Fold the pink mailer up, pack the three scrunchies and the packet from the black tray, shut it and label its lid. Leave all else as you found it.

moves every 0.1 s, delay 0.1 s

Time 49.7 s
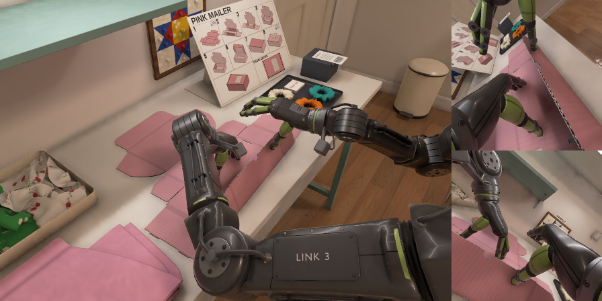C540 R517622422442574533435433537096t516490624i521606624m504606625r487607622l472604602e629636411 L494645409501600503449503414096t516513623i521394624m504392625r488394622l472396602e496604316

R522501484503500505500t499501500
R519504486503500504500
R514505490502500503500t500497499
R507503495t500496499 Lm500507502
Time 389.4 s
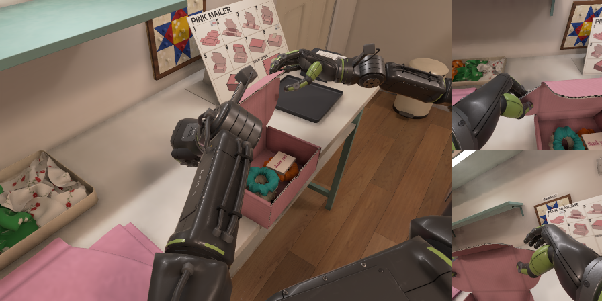C540 R530596440416538462448457574047t515517624i521579625m504580625r488581622l472582610e656610439 L484605383521584551592501460000t516460624i520447626m504449625r487451621l472451609e486575273

R499505501498497484500t500506500i500496500m500498500
R499506502500494483500t500502500i500499500m500499500r500496500l500496500
R499507502501493484500t500511499i500494500m500496500
R498507502501492484500t500501500i500497500m500495500r500496500l500497500
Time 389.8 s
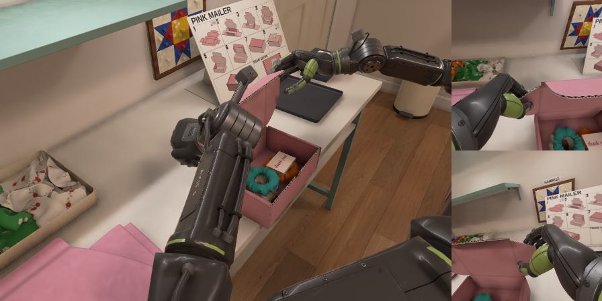C540 R530600441430558458436476573043t515519624i521577625m504579625r488577622l472579610e653600446 L484605383521584551592501460000t516460624i520447626m504449625r487451621l472451609e486575273

R497508502501491484500t500498500i499500500m500499500l500497500 Lt500473487r500501500
R497508501501492486500t500503500i500498500m500498500r500497500l501497500
R497506500501493488500t500499500i500498500m500497500
R498503500501495492500t500505500i500497500m500498500
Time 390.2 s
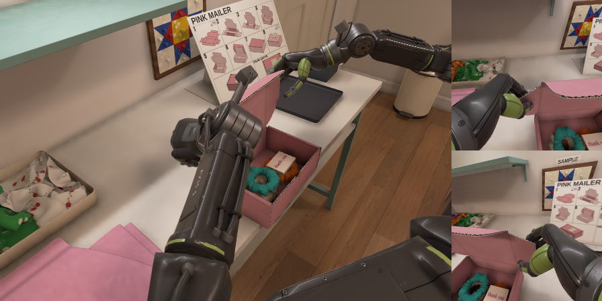C540 R529605441450571451424491565036t515523624i521573625m504575625r488573622l472576610e647592451 L484605383521584551592501460000t516460624i520447626m504449625r487451622l472451609e486575273

Rt500498500i500499500m500498500
hold
hold
hold
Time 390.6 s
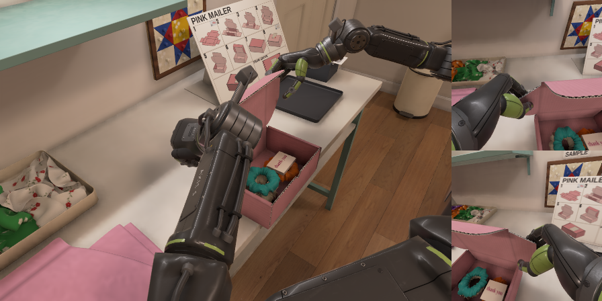C540 R529605441455574450422494562035t515522624i521572625m504572625r488573622l473575610e644591452 L484605383521584551592501460000t515460624i520447626m504449625r487451622l472451609e486575273

hold
hold
R500499499
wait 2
Lt499473487i499519491r501503499
Rt500503500i500496500m500496500r500495500l500498500
R498499502499500499500t500504500l500497500e496496502
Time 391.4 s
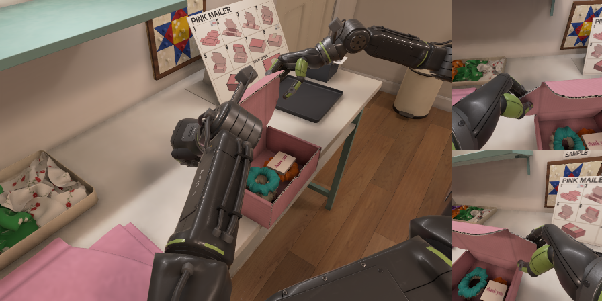C540 R528605441455574450422494562035t515522624i521572625m504572625r488573622l473575610e644591452 L484605383521584551592501460000t516460624i521447626m504449625r487451622l472451609e486575273

R496499504498500497500t500508500i500496500m500495500r500495500l500493500 Li497517492
R495499506498499497500t500503500i500496500m500496500r500495500l500492500
R495499506498499497500t500503500i500496500m500496500r500495500l500496499 Li496516492m501504498
R497499504t500503500i500496500m500496500l500497499 Li495514493
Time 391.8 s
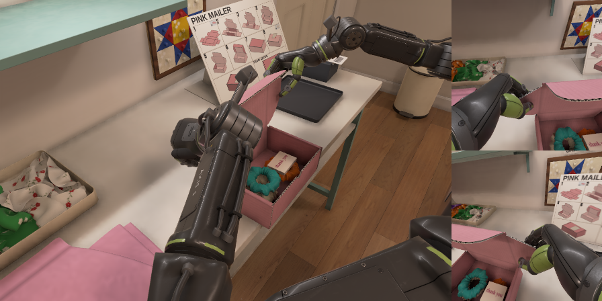C540 R527605443458574448421498562024t515528624i521567625m504567625r488567622l473568610e641590453 L484605383521584551592501460000t515461624i525448626m504449625r487450622l472451609e486575273

Ri500497500
R501498499500500500500t500499500i500501500m499500500
Rt500504499i500497500m500499500r500495500l500494500
Rt500502500m500497500r500496500l500497500 Lt500473487i496516492r501505498
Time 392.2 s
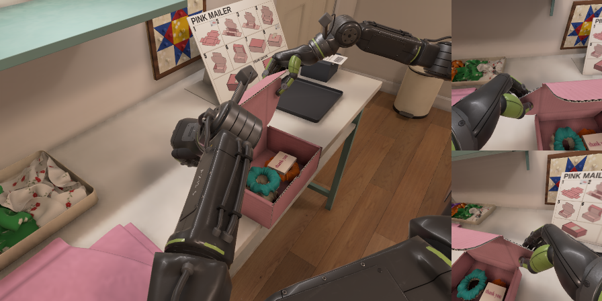C540 R526605444459574447421500561018t515530624i521563625m504563625r488563622l473565609e639590453 L484605383521584551592501460000t515460624i524448625m505448625r487449622l472451609e486575273

Rt500503500i500496500m500495500r500495500l500496500
Rt500502501i500495500m500495500l500498500 Lt501473487i498518492
Rt500503500 Lt503473488i502520491
Rt500504500
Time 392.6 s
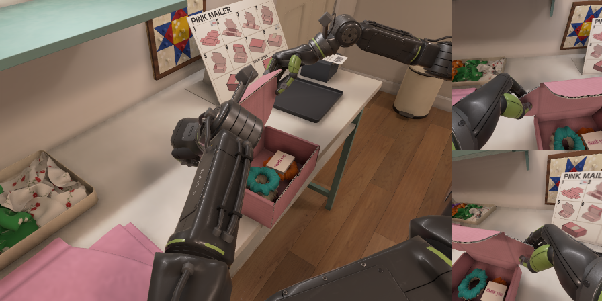C540 R526605444459574447421500561011t515532624i521559625m504559625r488558622l472561609e639590453 L484605383521584551592502460000t513460623i517447625m505448625r487450622l472451609e486575273

Rt500505499i500497499m500498500
Rt501514495i500493497m500496498 Lt503473487i499518491m500505498
Rt501516494i499491497m500495498r500494500l500494500
Rt502519492i499489496m500494498l500493500
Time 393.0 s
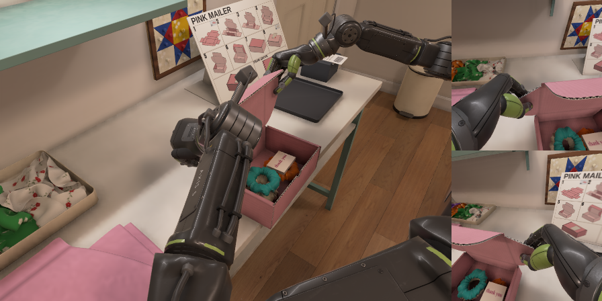C540 R526605444459574447421500561001t516539623i521555624m504556625r488557622l472560609e639590453 L484605383521584551592501460000t514460624i521448625m505448625r487450622l472451609e486575273

R501499500t502521490i499486494m501493497
Rt503522490r500495498
Ri499486494l500499500
Rr501495498
